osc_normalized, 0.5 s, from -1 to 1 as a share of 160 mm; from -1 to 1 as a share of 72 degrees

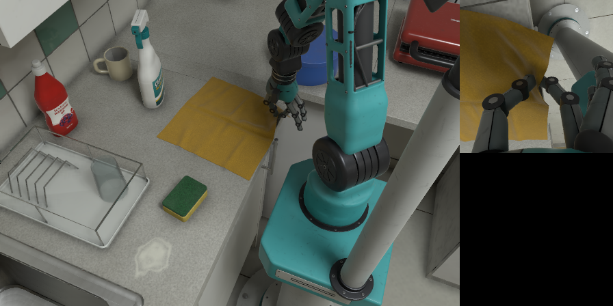R 221 -181 38, 0 0 -100, -100 8 0, 0, tips 0 -7 121, 19 65 122, 0 3 124, -19 68 121. Camera 47 579 833, 24 -58 -78, -92 -39 0

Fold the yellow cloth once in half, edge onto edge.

[0.290, 0.187, 0.104, 0.000, -0.003, 0.309, 1.00, 0.000, 0.000, 0.000, 0.000, 0.000, 0.000, 0.000, 0.000, 0.000, 0.000, -0.017, 0.007]
